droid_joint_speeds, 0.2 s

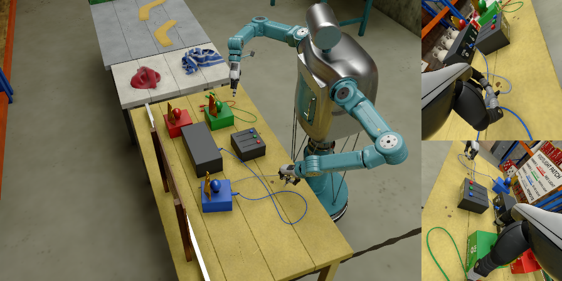R joints 80 65 -68 120 94 -63 -13, 439 -197 989, 0 0 -100, 42 91 0, 69, tips 15 -12 123, 16 101 125, 6 44 74. L joints 53 97 -75 123 102 -29 -38, 349 358 860, -1 0 -100, -65 76 0, 2, tips 19 -34 106, 20 -57 108, 6 -45 63. Torso joints 281. Base. Camera 818 1286 2159, -11 -69 -71, -98 21 -6

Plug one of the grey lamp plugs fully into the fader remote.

[0.01, -0.03, -0.01, 0.00, -0.02, -0.01, 0.03, 0.28, 0.000, 0.000, 0.000, 0.000, 0.000, 0.000, 0.000, 0.000, 0.000, 0.00, 0.00, -0.01, -0.03, 0.06, 0.00, -0.07, 1.00, 0.000, 0.000, 0.000, 0.000, 0.000, 0.000, 0.000, 0.000, 0.000, 0.000, -0.131, -0.200, 0.37]
